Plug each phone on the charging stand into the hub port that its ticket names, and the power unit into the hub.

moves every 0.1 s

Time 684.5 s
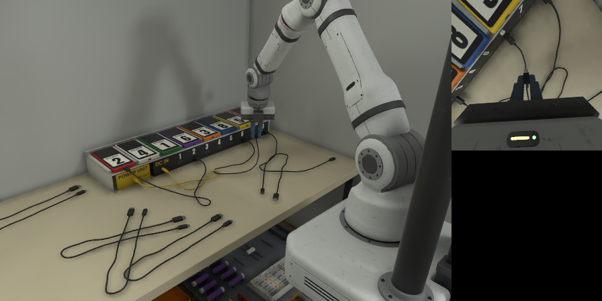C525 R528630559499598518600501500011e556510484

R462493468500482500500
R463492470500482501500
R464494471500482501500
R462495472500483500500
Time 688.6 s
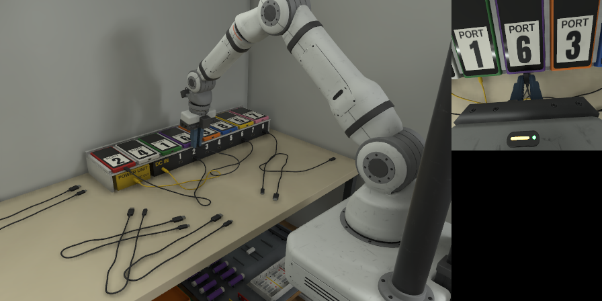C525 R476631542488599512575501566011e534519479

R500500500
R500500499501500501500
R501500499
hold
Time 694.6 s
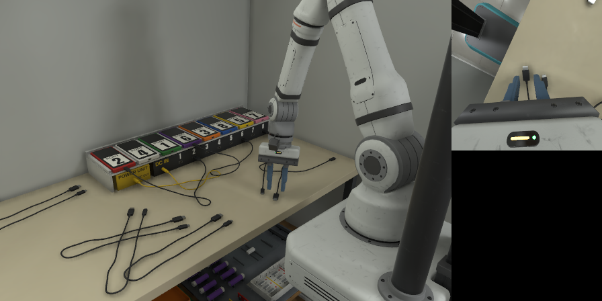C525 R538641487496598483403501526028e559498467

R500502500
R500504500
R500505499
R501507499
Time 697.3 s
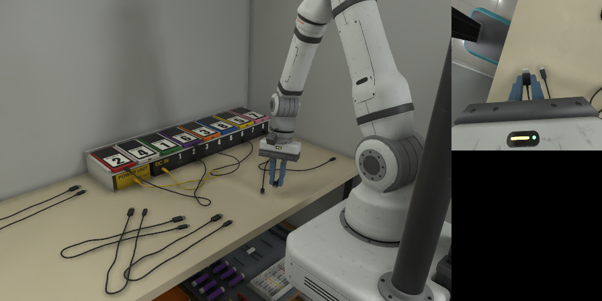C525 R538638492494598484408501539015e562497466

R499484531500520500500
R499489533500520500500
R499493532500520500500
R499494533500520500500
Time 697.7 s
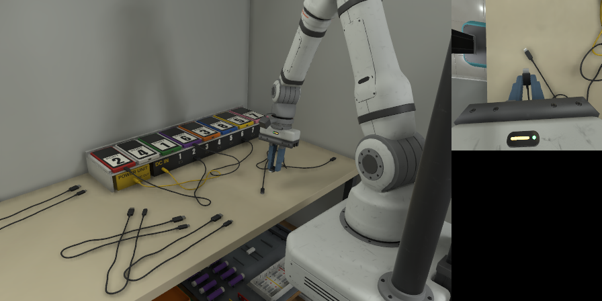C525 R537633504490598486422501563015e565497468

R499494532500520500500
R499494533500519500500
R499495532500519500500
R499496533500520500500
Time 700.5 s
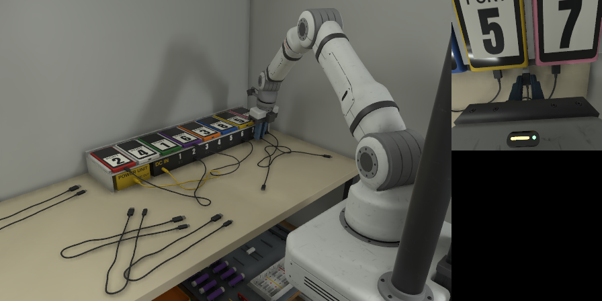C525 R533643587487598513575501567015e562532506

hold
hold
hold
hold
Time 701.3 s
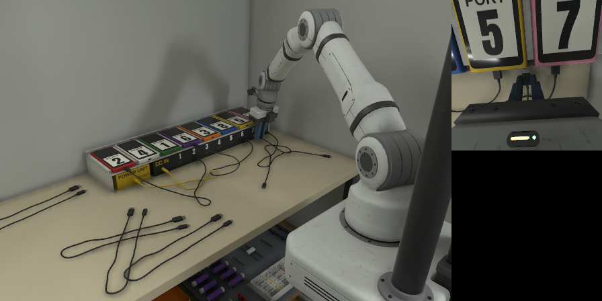C525 R533643587487598513575501566015e562532506

hold
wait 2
R499500500
R498500502500500499500
R497500504
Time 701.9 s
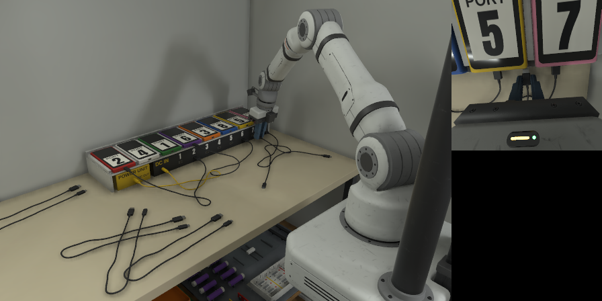C525 R533643587487598513575501566015e562532506

R497500504
R498500502
R498499502
hold
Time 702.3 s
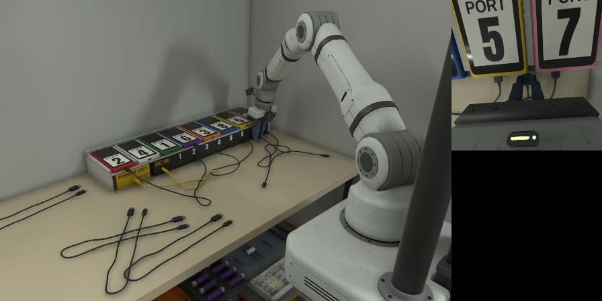C525 R532643588488598513575501566015e561533506

R499500502
R499500502
R498500502
R498500502
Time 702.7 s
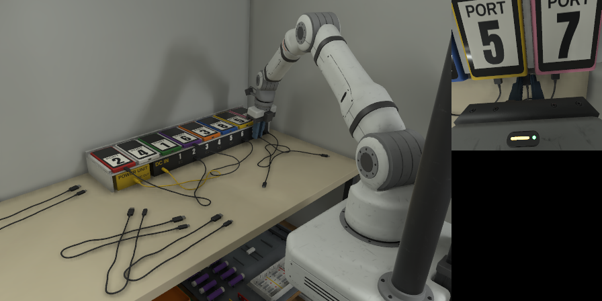C525 R532643589488598513575501566015e561534507

R498500502
R498500503
hold
R497500503
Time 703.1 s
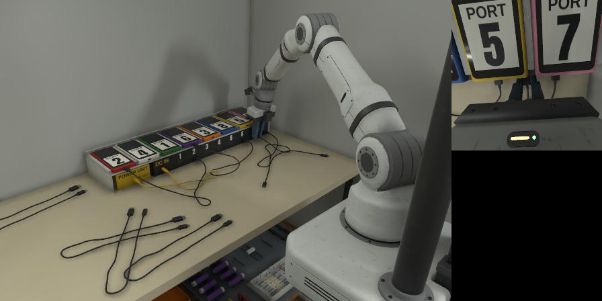C525 R531643589488599512575501566015e561535507

R498500504
R497500504
hold
R497500504
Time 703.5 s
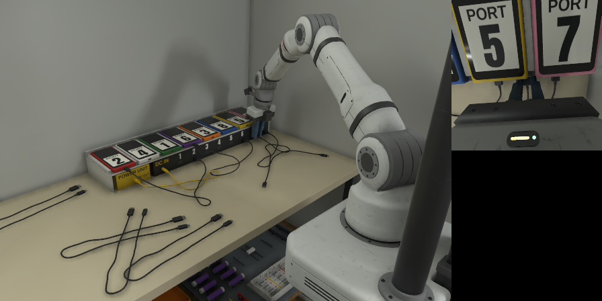C525 R531643589488599512575501566015e560535507

R496500505
hold
R496500505
R497500504
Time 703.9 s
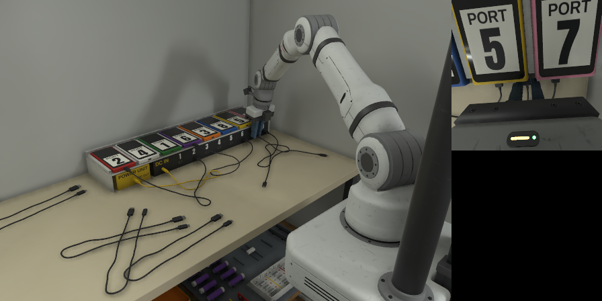C525 R530643590488599512575501566015e560536508

R497501505
R497501505
hold
hold
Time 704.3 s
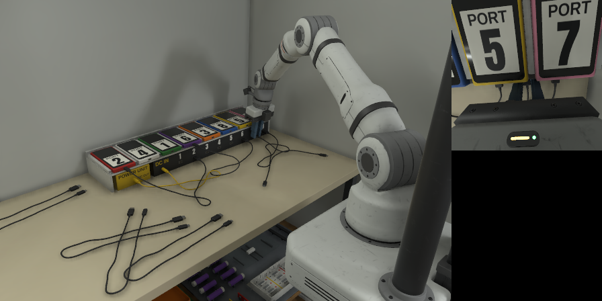C525 R530643590488599511575501566015e560536508

hold
hold
hold
R498500504
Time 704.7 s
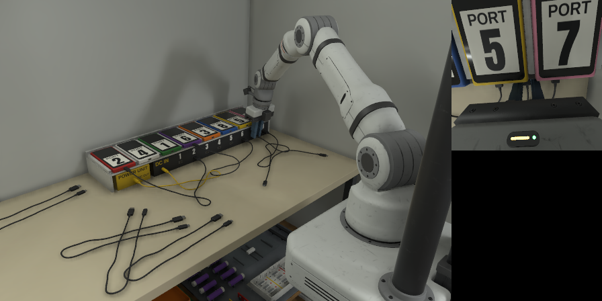C525 R530643590488599512575501566015e560536508

R498500503
R500500502
R501500501
hold
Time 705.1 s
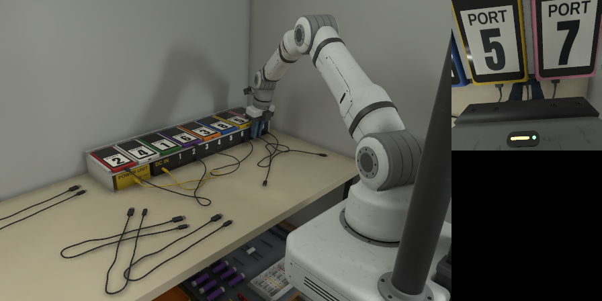C525 R530643590488598512575501567015e560535508

hold
hold
hold
hold
R501500500
hold
R502500500
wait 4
R500500500500500500500
hold
hold
hold
R500500500500500500514
R500500500500500500513
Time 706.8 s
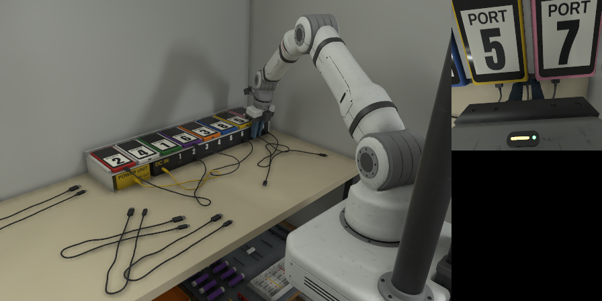C525 R530643590487598513575501567015e560535507

hold
hold
hold
hold
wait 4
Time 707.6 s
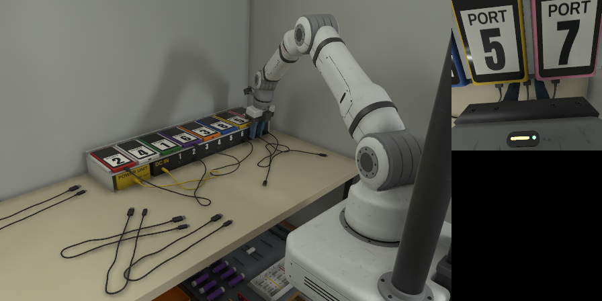C525 R530643590487598513575501567028e560535507

R501494499500500500496
R502488497
R503480492500497499500
R504478487499493499500
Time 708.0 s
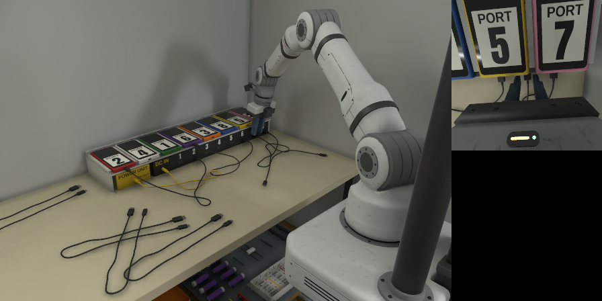C525 R531638588488598512573501568024e561532506

R502481482499487500500
R501489478500483500500
R500495477500481500500
R499497476500481500500
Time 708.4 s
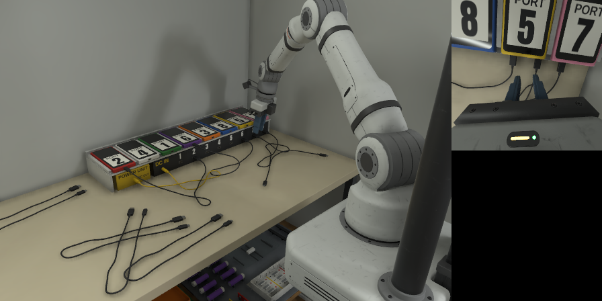C525 R531634580485598509555501583024e562525501

R499497476500481500500
R498497475500481500500
R498496475499481500500
R499496475499481500500
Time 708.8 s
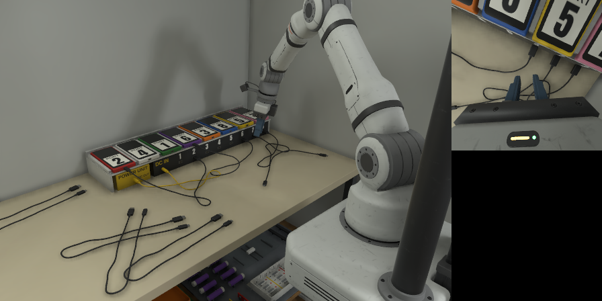C525 R531632570483598505532501595024e563519496

R500496476500481500500
R500495476500481500500
R500496476500481500500
R500497476500481500500
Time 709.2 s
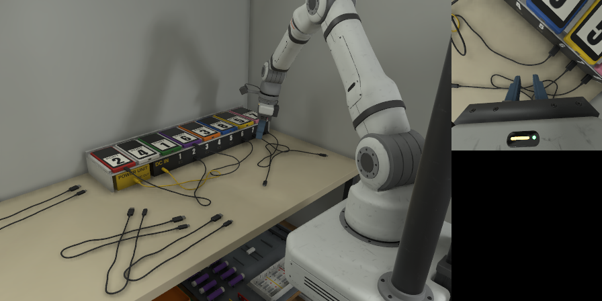C525 R531631562483598501509501600024e563514492

R501499476500481500500
R501498475499481500500
R501498475499481500500
R500497475500481500500
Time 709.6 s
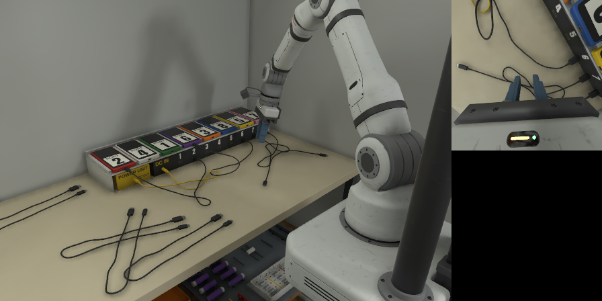C525 R531630550483598496479501598024e564511488

R501497476500481500500
R501497477500481500500
R501497478500481500500
R500498477500481499500
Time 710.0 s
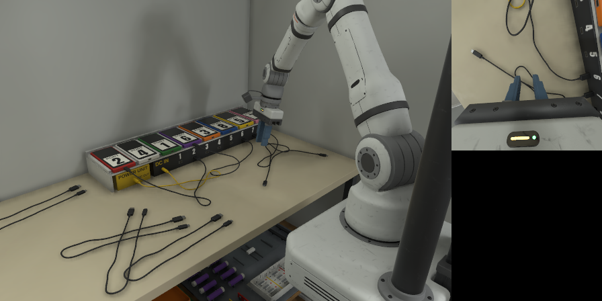C525 R531629541485598492454500589024e564507484

R499498476500481499500
R499499476499481500500
R500498476499481500500
R500498476500481500500
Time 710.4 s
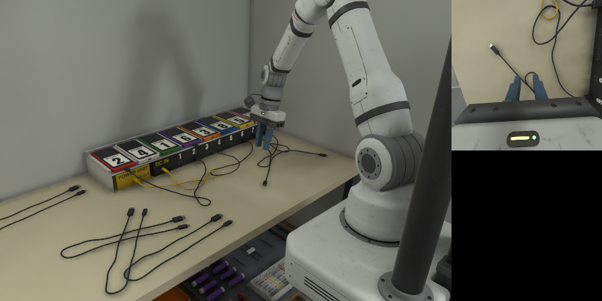C525 R531629532488599488432501574024e563504480

R500500474500481500500
R500504473500481500500
R501508472500481500500
R501511470500481500500
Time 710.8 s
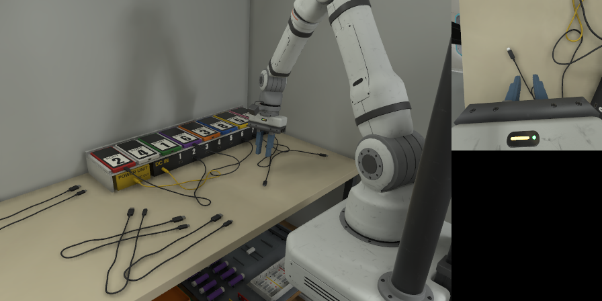C525 R531631520492599485415501553024e562502476

R502512469499481500500
R501513469499481500500
R501516472500483500500
R500518477500486500500
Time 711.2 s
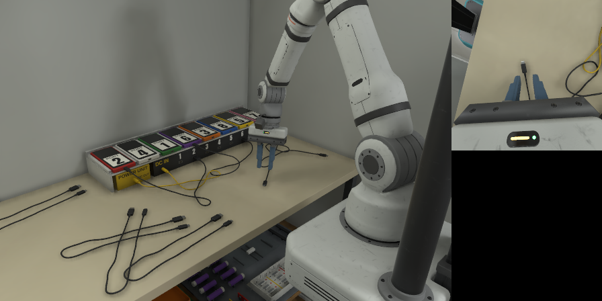C525 R531636510495599484406501533024e559501473

R500518486500491500500
R500515495
R501510499
hold
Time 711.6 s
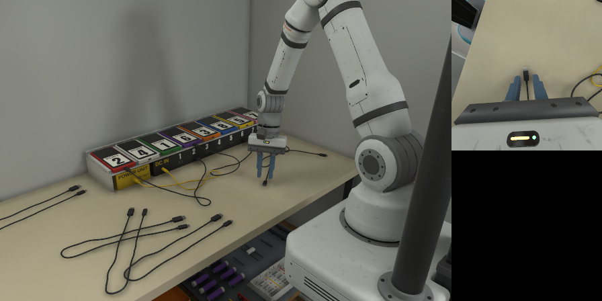C525 R531642507497599483403501525024e557504476

hold
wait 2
R500501500
R500502500
R500504500
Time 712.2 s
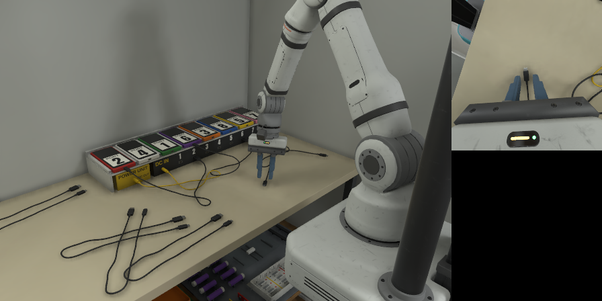C525 R532642507497599483403501525024e556504476

R500506501
R501506501
R501506501
R500506500
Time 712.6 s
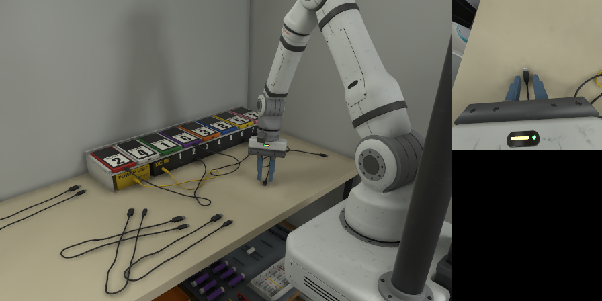C525 R532645507497599483403501525024e556505478

R500506499
R500505499
R501504499
hold
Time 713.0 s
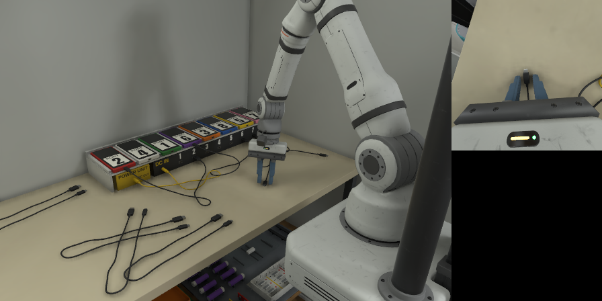C525 R532647507497599483403501525024e555507479

hold
hold
R500500500500500500476
hold
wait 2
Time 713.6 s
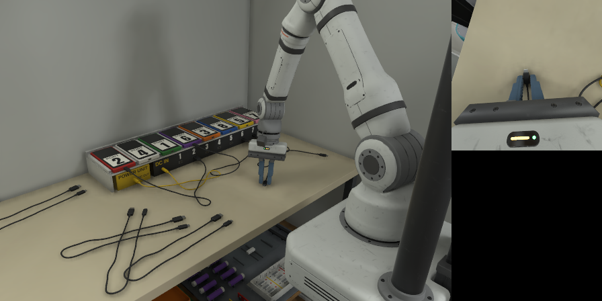C525 R532647507497598483403501525014e555507480

hold
hold
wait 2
R500495501500501500500
R500489503500503500500
